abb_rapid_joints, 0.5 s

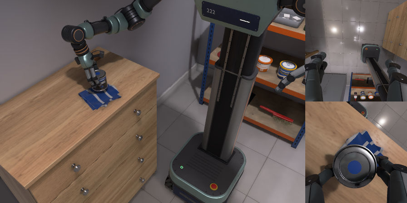R joints 16 40 85 52 -111 -42, 444 -436 87, -16 21 -96, 75 66 2, 64, tips 0 -44 145, 12 38 147, -12 37 147. L joints -7 141 118 -45 62 -70, 412 361 377, 0 0 -100, 0 -100 0, 126, tips 0 75 145, 12 -74 147, -12 -74 147. Torso joints 901. Camera 1059 356 854, -58 -45 -68, -60 80 -1
T_ROB_R: MoveAbsJ [16.0,40.4,84.5,51.9,-111.2,-41.8], vmax, fine, tool0;
T_ROB_R: g_MoveTo 64.0;
T_ROB_R: Set_thumb [0.0,-43.6,145.4];
T_ROB_R: Set_index [11.5,37.9,146.5];
T_ROB_R: Set_middle [-11.5,37.1,146.6];
T_ROB_L: MoveAbsJ [-7.1,141.1,118.4,-45.1,61.6,-70.2], vmax, fine, tool0;
T_ROB_L: g_MoveTo 126.1;
T_ROB_L: Set_thumb [0.0,75.2,145.4];
T_ROB_L: Set_index [11.5,-74.1,146.5];
T_ROB_L: Set_middle [-11.5,-74.1,146.5];
Set_torso [900.6];

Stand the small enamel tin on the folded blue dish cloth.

T_ROB_R: MoveAbsJ [17.8,38.3,81.1,48.5,-110.7,-42.7], vmax, fine, tool0;
T_ROB_R: g_MoveTo 48.6;
T_ROB_R: Set_thumb [0.0,-24.3,142.4];
T_ROB_R: Set_index [11.5,21.0,143.5];
T_ROB_R: Set_middle [-11.5,20.2,143.6];
T_ROB_L: MoveAbsJ [-7.1,141.0,118.4,-45.2,61.6,-70.1], vmax, fine, tool0;
